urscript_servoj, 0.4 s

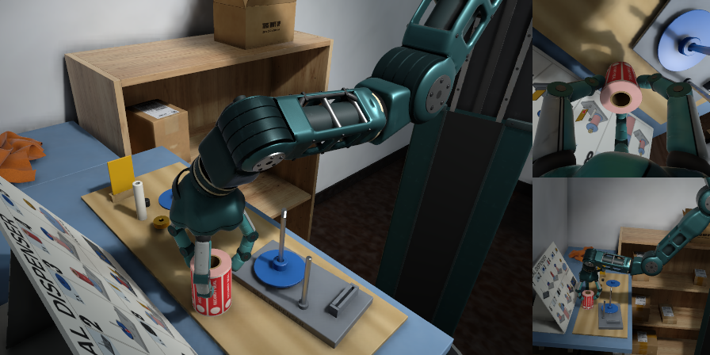R joints 18 28 68 -37 -82 -109, 512 -212 934, 0 0 -100, -3 100 0, 53, tips 0 -35 152, 30 17 151, -30 17 152. Torso joints 827. Camera 827 84 1344, -72 -48 -51, -57 82 4
servoj([0.3198, 0.4821, 1.1828, -0.6523, -1.4235, -1.9053])
rq_move(164)
set_thumb([0.000, -0.035, 0.152])
set_index([0.030, 0.017, 0.151])
set_middle([-0.030, 0.017, 0.152])
set_torso([0.827])

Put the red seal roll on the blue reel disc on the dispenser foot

servoj([0.3195, 0.4753, 1.2273, -0.6472, -1.4481, -1.9350])
rq_move(193)
set_thumb([0.000, -0.013, 0.144])
set_index([0.005, 0.002, 0.140])
set_middle([-0.004, 0.002, 0.140])
